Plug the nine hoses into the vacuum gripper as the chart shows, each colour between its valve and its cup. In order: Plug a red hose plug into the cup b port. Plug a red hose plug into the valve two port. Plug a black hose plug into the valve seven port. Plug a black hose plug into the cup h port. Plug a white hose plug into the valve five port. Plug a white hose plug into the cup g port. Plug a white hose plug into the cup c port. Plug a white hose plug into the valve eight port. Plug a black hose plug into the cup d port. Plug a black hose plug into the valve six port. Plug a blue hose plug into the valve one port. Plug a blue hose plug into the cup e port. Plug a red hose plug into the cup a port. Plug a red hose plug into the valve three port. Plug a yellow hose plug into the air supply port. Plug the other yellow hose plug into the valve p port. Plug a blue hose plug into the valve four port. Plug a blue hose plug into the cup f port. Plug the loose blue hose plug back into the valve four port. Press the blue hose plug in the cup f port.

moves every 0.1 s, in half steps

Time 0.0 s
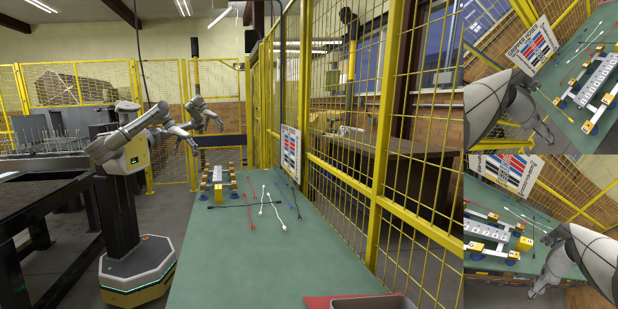C513 R436559547500600500595500469104t509490633i525612635m507613635r489613631e353543499 L463544665500600500405500531104t509510633i525388635m506387635r489387631e423538749

R498498501 L498498501
Ri499500500m500498500
Ri497500500m499479498r500489501
Ri494500500m498453484r499455493
Ri493500499m500443458r499438468
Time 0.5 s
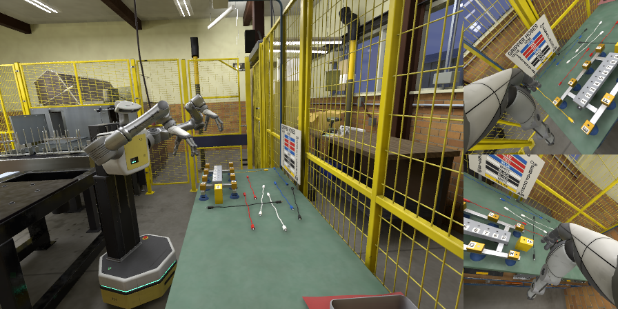C513 R436559547500600500595500469093t509490633i521612635m505586631r488593632e353543499 L463544665500600500405500531104t509510633i525388635m506387635r489387631e423538749

Rm501461455r500449443
Rm502485469r500478451
Rr501496479
Rm500499493r501500494
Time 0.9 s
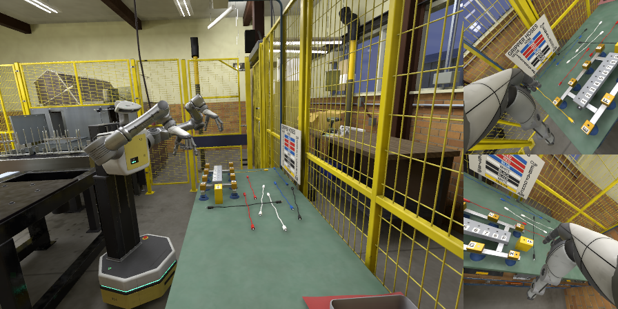C513 R436559547500600500595500469074t509490633i517612634m506547586r488543575e353543500 L463544665500600500405500531104t509510633i525388635m506387635r489387631e423538749

Rr501501497
Rm500500497
hold
Lm500501500
Li497500500m499516499r500509501
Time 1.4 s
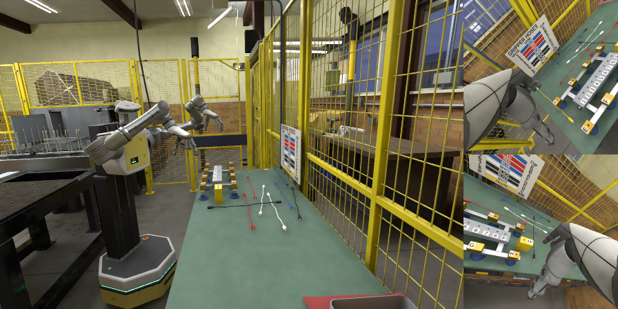C513 R436559547500600500595500469074t509490633i517612634m507547580r489544571e353543500 L463544665500600500405500531104t509510633i525388635m506387635r489387631e423538749

Li494500500m498543486r499540495
Li493500500m500557462r500565467
Li495500500m502543450r500553446
Lm502519463r502524454
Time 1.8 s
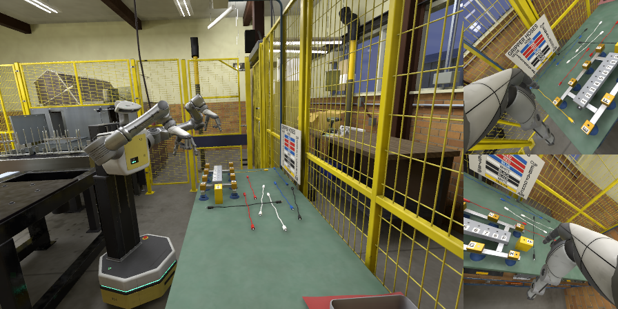C513 R436559547500600500595500469074t509490633i517612634m507547580r489544571e353543500 L463544665500600500405500531078t509510633i518388634m505443607r487446610e423538749

Li499500500r501504477
Lr501501493
Lm500500499r500499495
hold
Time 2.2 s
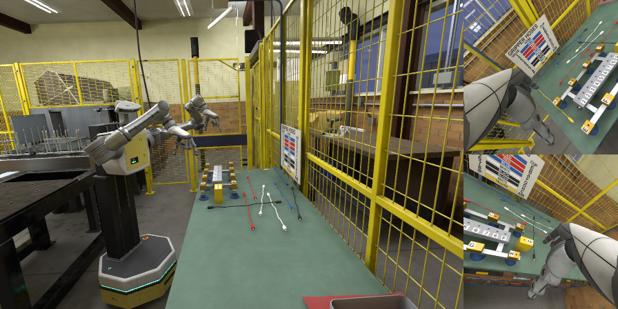C513 R436559547500600500595500469074t509490633i517612634m507547580r489544571e353543500 L463544665500600500405500531073t509510633i517388634m507453581r489457574e423538749

hold
R498496500 L498496500
R498488500e502492500 L498488500e503492497
R498476500e502478500 L496476499e503480497
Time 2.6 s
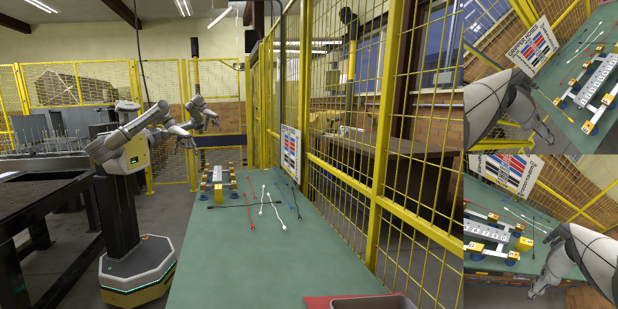C513 R436558547500600500595500469074t509490633i517612634m507547580r489544571e353542500 L463543665499600500405500531073t509510633i517388634m507453581r489456572e423537749

R496462501e502466500 L496462501e502466499
R496452501e504458501 L496452501e503458497
R498442501e505452503 L498442501e503452495
R498446501e505454503 L498446501e504454493
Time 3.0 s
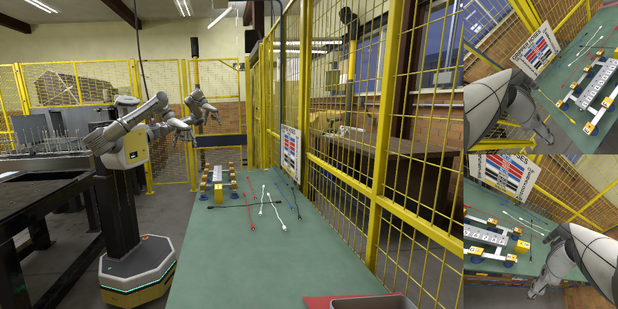C513 R436548547500600500595500469074t509490633i517612634m507547580r489544571e353533500 L463532665500600500405500531074t509510633i517388634m507453581r489456572e423528749

R498452501e503458503 L498452501e503458495
R498458500e504462501 L498458500e503462497
R498458500e504462501 L498458500e503462497
R498458500e504460501 L498456501e503460497
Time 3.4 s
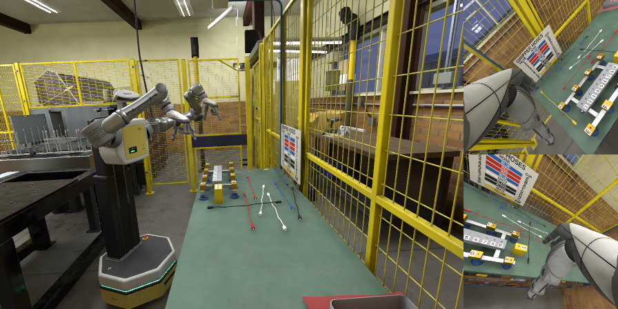C513 R436539547500600500595500469074t509490633i517612634m507547580r489544571e353524500 L463523664500600500405500531074t509510633i517388634m507453581r489456572e423519748

R498456501e502458500 L498456501e502458499
R498454501e502456500 L498454501e503456497
R496452501e504456501 L498452501e503456497
R496450501e504456501 L498450500e503456497
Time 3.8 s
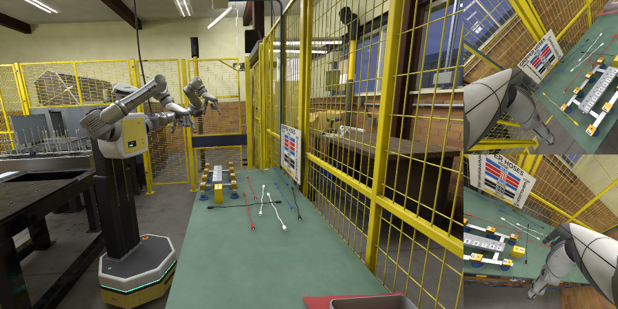C513 R436529547500600500595500469074t509490633i517612634m507547580r489544571e353514500 L463514665500600500405500531074t509510633i517388634m507453581r489456572e423510748

R498450500e504456501 L496450499e503456497
R498452500e504456501 L496452501e503456497
R498460501e502458500 L498460501e502460499
R498470501e502468500 L498470501e502468500
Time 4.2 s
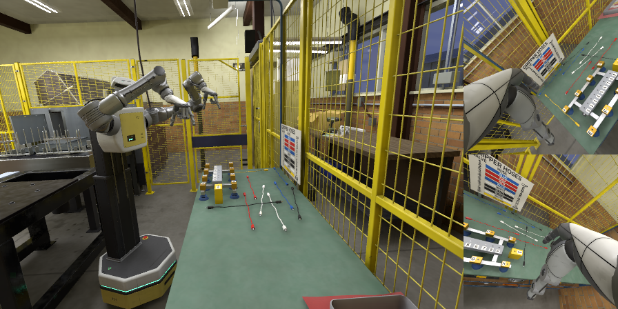C513 R436520547500600500595500469074t509490633i517612634m507547580r489544571e353505500 L463505665500600500405500531074t509510633i517388634m507453581r489456572e423500749

R498484501e502484500 L498484501e502482499
hold
R498498500
hold
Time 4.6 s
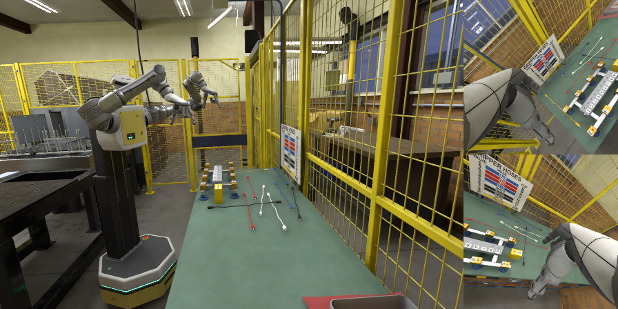C513 R436519547500600500595500469074t509490633i517612634m507547580r489544571e353502499 L463504665499600500405500531074t509510633i517388634m507453581r489456572e423498749

L496496499
hold
hold
hold
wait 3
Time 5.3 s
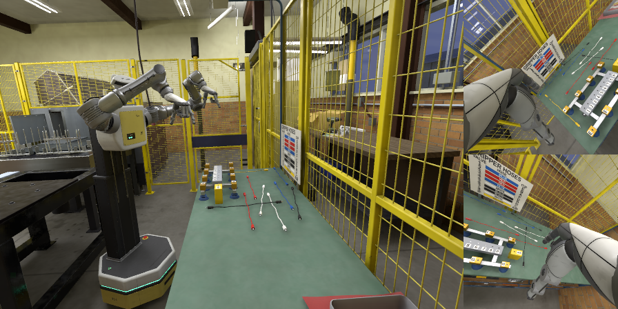C513 R436519547500600500595500469074t509490633i517612634m507547580r489544571e353502499 L463504665500600500405500531074t509510633i517388634m507453581r489456572e423498749

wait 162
B501499505
B503496513
B506493523
B508491532
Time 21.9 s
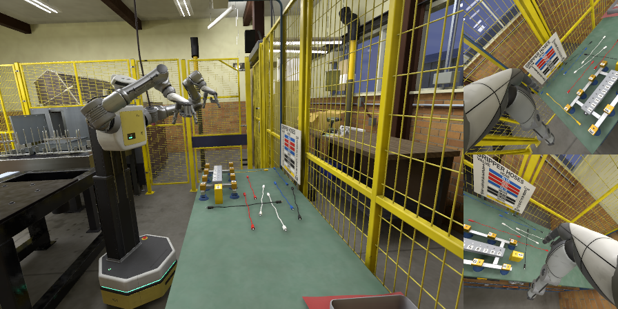C513 R440519550500600500596500473074t509490633i517612634m507547580r489544571e359502499 L463504669500600500404500527074t509510633i517388634m507453581r489456572e420498751

B510489542
B513486550
B515484558
B517482565
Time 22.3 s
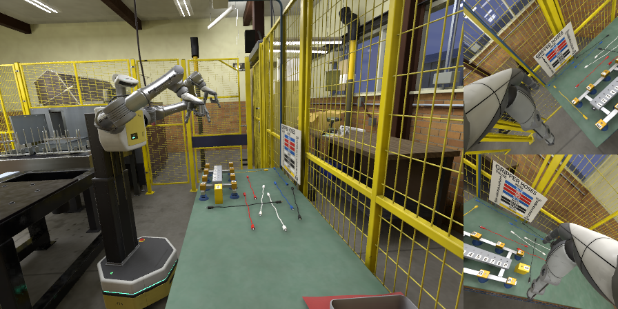C513 R456519563500600500599500486074t509490633i517612634m507547580r489544571e382502502 L462504683500600500401500514074t509510633i517388634m507453581r489456572e408498759

B518481571
B519479576
B520478580
B522478583
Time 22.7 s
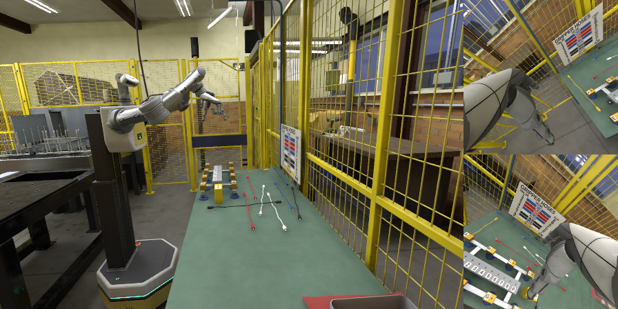C513 R476519587500600500600500508074t509490633i517612634m507547580r489544571e417502511 L455504706500600499400500492074t509510633i517388634m507453581r489456572e386498769

B522478584
B522477584
B522477583
B522478582
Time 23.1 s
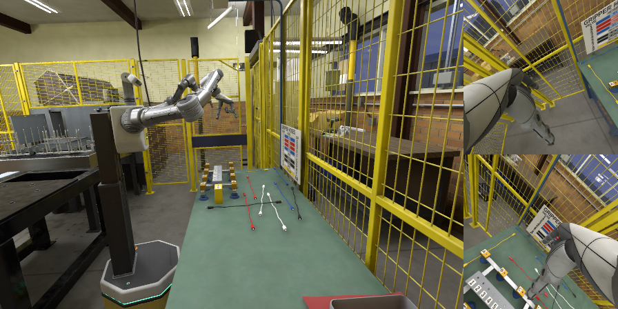C513 R492519619500600500595500532074t509490633i517612634m507547580r489544571e453502531 L443504729500600499405500468074t509510633i517388634m507453581r489456572e361498773

B520479579
B519480575
B518481570
B516483563
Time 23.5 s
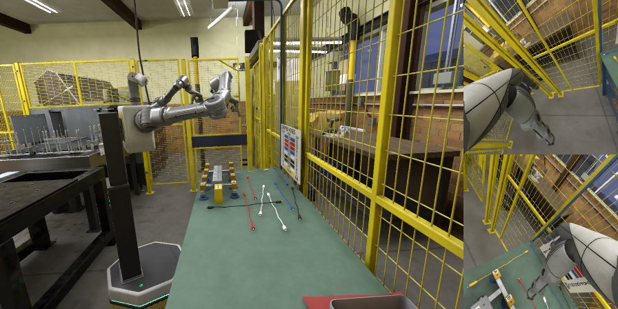C513 R498519646500600500587500550074t509490633i517612634m507547580r489544571e481502556 L429504745500600499413500450074t509510633i517388634m507453581r489456572e337498772

B514485556
B512487548
B510489540
B507491530
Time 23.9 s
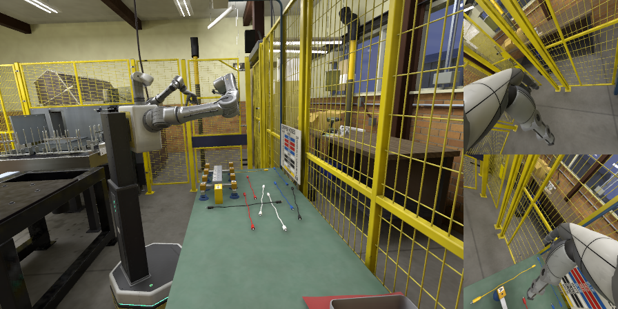C513 R500519671500600500577500564074t509490633i517612634m507547580r489544571e495502575 L415504757500600499423500436074t509510633i517388634m507453581r489456572e322498768

B505494520
B503497511
hold
hold
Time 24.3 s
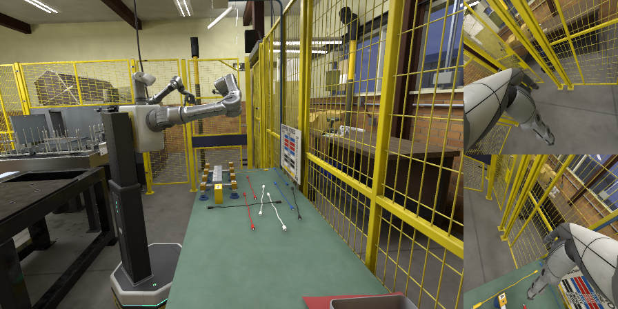C513 R499519677500600500574500567074t509490633i517612634m507547580r489544571e499502581 L411504759500600499426500433074t509510633i517388634m507453581r489456572e318498766

hold
hold
hold
hold
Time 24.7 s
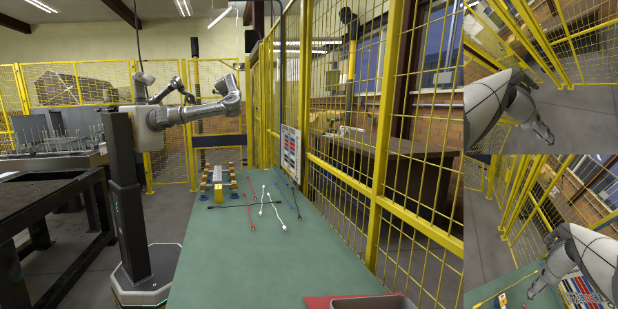C513 R499519677500600500574500567074t509490633i517612634m507547580r489544571e499502581 L411504759500600499426500433074t509510633i517388634m507453581r489456572e318498767

hold
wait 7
R499500498
R497510495500504506500
R496530491499512520500e501510496
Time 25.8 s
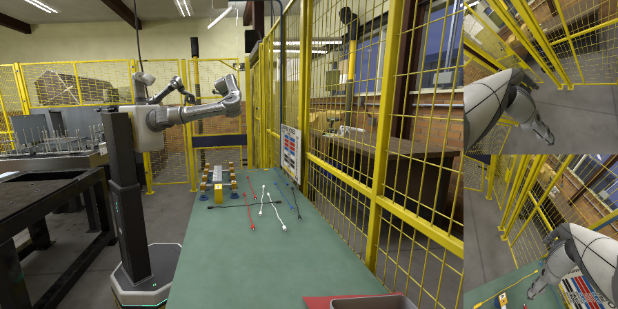C513 R499519676499600500575500567074t509490633i517612634m507547580r489544571e499503581 L411504759500600499426500433074t509510633i517388634m507453581r489456572e318498767

R493554486499524537500e502522492
R492576482499536553500e502532484
R488594472495550567500e501538480
R490604466492564579500e500546469
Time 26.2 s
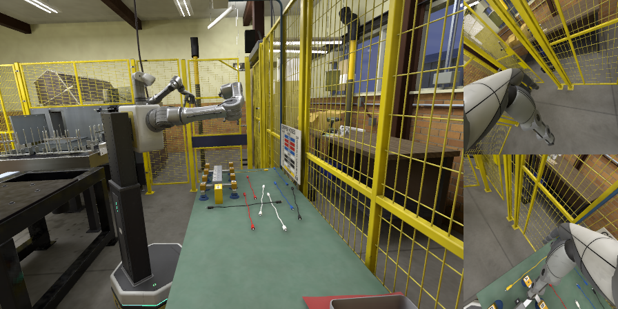C513 R497532674470595502583525550074t509490633i517612634m507547580r489544571e499508577 L411504759500600499426500433074t509510633i517388634m507453581r489456572e318498767

R491608461488580588500e499552465
R497610456480594594500e495556462
R505610450471606596500e492554457
R518610445461614597500e488556451
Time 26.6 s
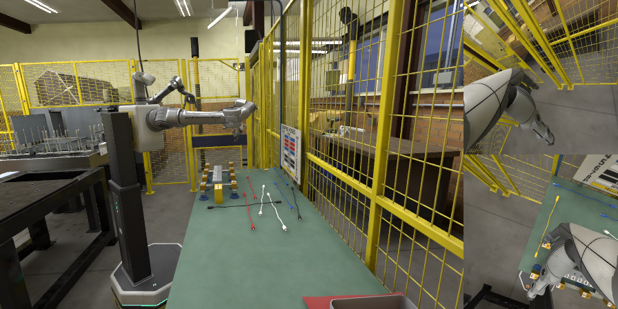C513 R494554667426561527563578496074t509490633i517612634m507547580r489544571e498519567 L411504759500600499426500433074t509510633i517388634m507453581r489456572e318498767

R532610438452620597500e486554451
R545610429447620596500e482554450
R552610418442616590500e480546449
R556606409439610586500e479542453
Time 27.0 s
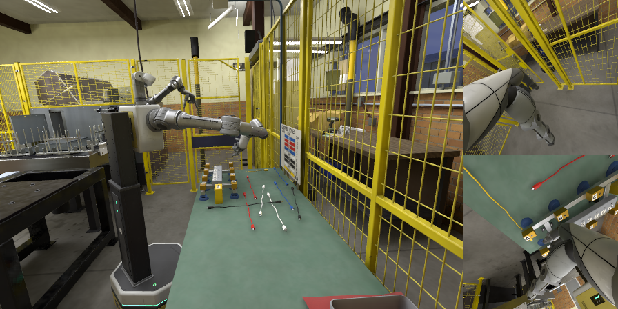C513 R504579653446529579462575446074t509490633i517612634m507547580r489544571e494529556 L411504759500600499426500433074t509510633i517388634m507453581r489456572e318498767

R555600405442602580500e478538455
R552592402447592571500e479534460
R545580406454578560500e480526464
R534564416462564550500e485518471
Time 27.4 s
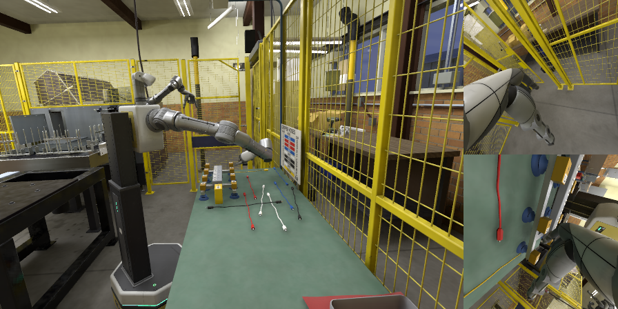C513 R516597636482543588408525469074t509490633i517612634m507547580r489544571e489535546 L411504758500600499426500433074t509510633i517388634m507453581r489456572e318498767

R524548432472550538500
R514530452481534526500
R506514477491516512500
R502504492495506503500
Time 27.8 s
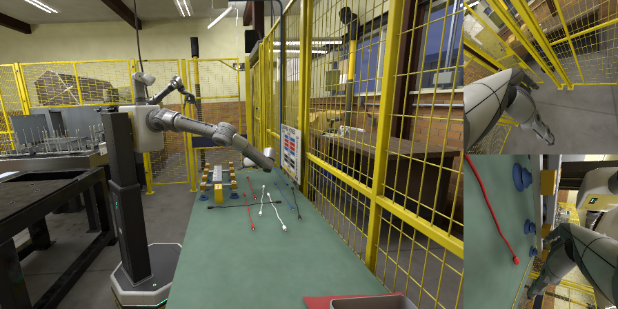C513 R522607622497557582400496499074t509490633i517612634m507547580r489544571e487537542 L411504758500600500426500433074t509510633i517388634m507453581r489456572e318498767

hold
hold
R496496501
hold
hold
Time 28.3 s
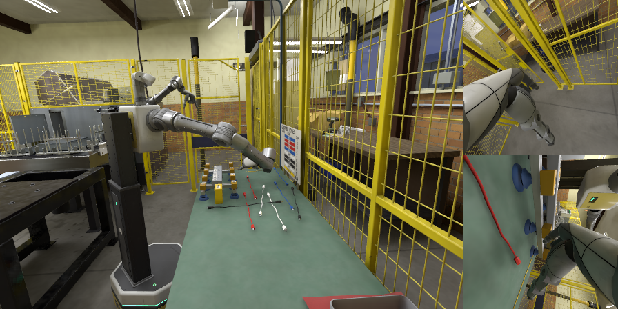C513 R522608622498558582400496500074t509490633i517612634m507547580r489544571e487537542 L411504758500600499426500433074t509510633i517388634m507453581r489456572e318498767

hold
hold
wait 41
R495504521500498500500t501503501i500496501
R492512541500494500500t501506501i500490502
